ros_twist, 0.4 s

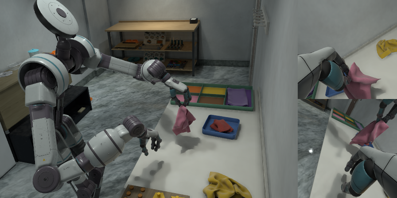R 543 -155 111, 0 0 -100, 53 85 0, 37, tips 21 29 153, 30 87 155, 5 87 155. L 696 61 277, 12 -1 -99, -99 9 -12, 0, tips 22 -54 150, 29 -73 154, 6 -72 153. Base. Camera 842 -1306 1024, -21 87 -45, 98 20 -7

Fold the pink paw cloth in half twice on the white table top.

right_twist: {linear: {x: 0.000, y: 0.000, z: 0.000}, angular: {x: 0.00, y: 0.00, z: 0.00}}
right_gripper: {position: 0.037}
right_thumb: {thumb_x: 0.000, thumb_y: 0.000, thumb_z: 0.000}
right_index: {index_x: 0.000, index_y: 0.000, index_z: 0.000}
right_middle: {middle_x: 0.000, middle_y: 0.000, middle_z: 0.000}
left_twist: {linear: {x: -0.090, y: -0.012, z: -0.031}, angular: {x: 0.01, y: 0.06, z: 0.00}}
left_gripper: {position: 0.000}
left_thumb: {thumb_x: 0.000, thumb_y: 0.000, thumb_z: 0.000}
left_index: {index_x: 0.000, index_y: 0.000, index_z: 0.000}
left_middle: {middle_x: 0.000, middle_y: 0.000, middle_z: 0.000}
cmd_vel: {linear: {x: 0.000, y: 0.000}, angular: {z: 0.000}}
